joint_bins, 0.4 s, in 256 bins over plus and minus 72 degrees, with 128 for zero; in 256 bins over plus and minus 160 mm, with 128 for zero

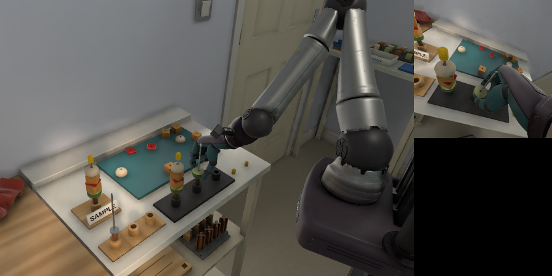R joints 59 47 63 138 -134 43 140, 444 7 85, 13 27 -95, 89 -45 0, 20, tips 15 22 124, 15 69 125, 7 44 66, -10 42 58, -21 41 53. Torso joints 680. Camera 158 738 710, 29 -78 -55, -91 -40 9

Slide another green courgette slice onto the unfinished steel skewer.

128 129 127 128 127 129 128 77 128 121 128 128 136 129 128 128 129 128 128 129 128 128 129 128
